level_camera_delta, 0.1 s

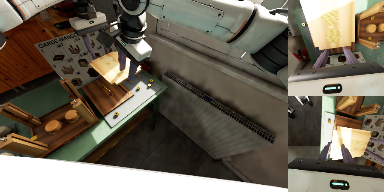R -70 286 338, -21 95 23, -66 -31 69, 44. L -216 306 489, 0 100 -1, -72 0 -69, 61. Base. Head 6 53. Camera 545, 0 80 61, 100 0 0

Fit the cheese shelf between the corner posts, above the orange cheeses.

R495498505503500503498 L508500495498501498500 B493500500 E500500
